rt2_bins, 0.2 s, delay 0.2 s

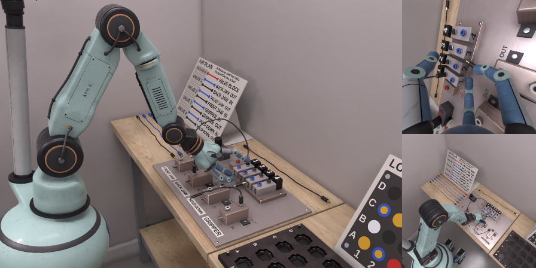R 450 -168 65, 63 -34 -70, -61 34 -72, 54, tips 0 -70 149, 15 9 146, -15 9 146. Camera -279 -1015 755, 53 73 -44, 81 -59 -2

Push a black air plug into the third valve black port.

0 129 128 128 124 135 132 147 128 125 127 128 128 128 128 128 128
